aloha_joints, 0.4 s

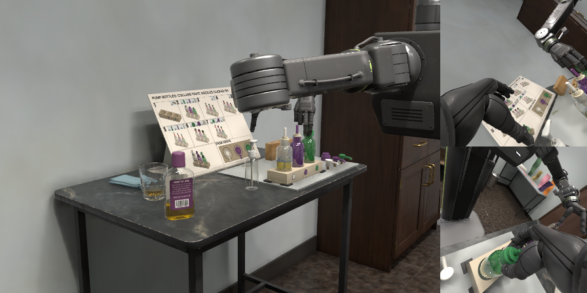R joints 96 47 -105 101 129 -66 -76, 441 -127 147, 0 0 -100, -46 89 0, 31, tips 13 17 105, 20 61 106, 5 61 105, -8 34 55, -18 33 50. L joints 78 76 -93 134 5 -17 76, 476 136 220, 47 -43 -77, -57 51 -64, 80, tips 13 7 104, 18 -86 105, 3 -85 106, -11 -86 103, -24 -86 87. Torso joints 655. Base. Camera -310 1153 397, 65 -73 -20, -75 -66 -1
[1.369, 1.327, -1.625, 2.339, 0.093, -0.302, 1.324, 0.99, 0.013, 0.007, 0.104, 0.018, -0.086, 0.105, 0.003, -0.085, 0.106, -0.011, -0.086, 0.103, -0.024, -0.086, 0.087, 1.678, 0.827, -1.840, 1.761, 2.244, -1.146, -1.332, 0.38, 0.013, 0.017, 0.105, 0.020, 0.061, 0.106, 0.005, 0.061, 0.105, -0.008, 0.034, 0.055, -0.018, 0.033, 0.050, 0.655, 0.000, 0.000, 0.000]

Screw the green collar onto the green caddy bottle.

[1.365, 1.327, -1.622, 2.338, 0.088, -0.301, 1.328, 0.99, 0.013, 0.007, 0.105, 0.018, -0.086, 0.105, 0.004, -0.086, 0.106, -0.011, -0.086, 0.102, -0.023, -0.086, 0.087, 1.669, 0.827, -1.842, 1.761, 2.238, -1.139, -1.336, 0.11, 0.021, 0.068, 0.072, 0.017, 0.033, 0.094, 0.004, 0.033, 0.091, -0.008, 0.034, 0.052, -0.018, 0.033, 0.048, 0.655, 0.000, 0.000, 0.000]
